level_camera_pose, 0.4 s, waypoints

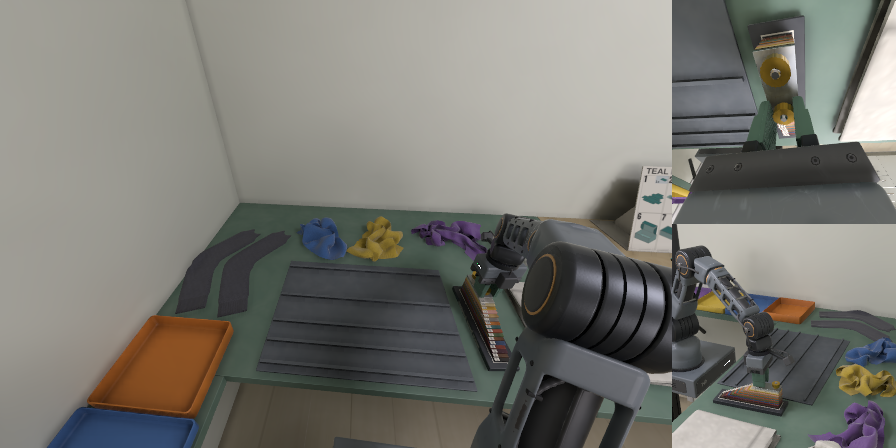R 392 527 427, 0 100 0, 100 0 3, 24. Base. Camera 628, 0 60 80, 100 0 0
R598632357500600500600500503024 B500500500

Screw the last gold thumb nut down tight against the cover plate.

R598632357500600500597500477000
